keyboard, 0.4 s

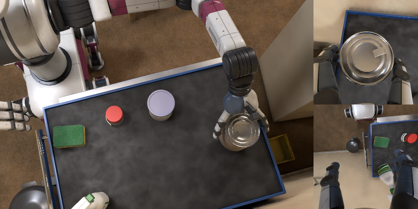R -383 766 138, 0 100 0, 97 0 26, 126, tips 0 -75 145, 23 74 147, 0 74 147, -23 74 147. L 249 980 169, 16 79 -59, -97 0 -26, 126, tips 0 75 145, 23 -73 147, 0 -73 147, -23 -73 147. Camera 2023, 0 97 24, 100 0 0

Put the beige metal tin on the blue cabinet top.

L> x11 thumb 0 -3 0 index 0 6 0 middle 0 5 0 ring 0 5 0
